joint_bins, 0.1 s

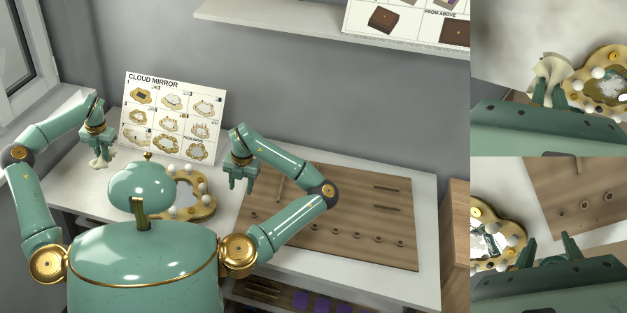R joints 129 62 -75 121 -123 144 32, 454 -275 142, 0 0 -100, -41 -91 0, 50. L joints 148 27 -120 75 -91 108 -9, 634 197 141, 0 0 -100, -25 -97 0, 14. Torso joints 106. Base. Camera -585 -162 1163, 76 -7 -65, -7 -100 2

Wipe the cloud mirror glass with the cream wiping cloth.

128 128 128 128 128 128 128 115 127 124 132 132 129 126 138 23 128 128 128 128
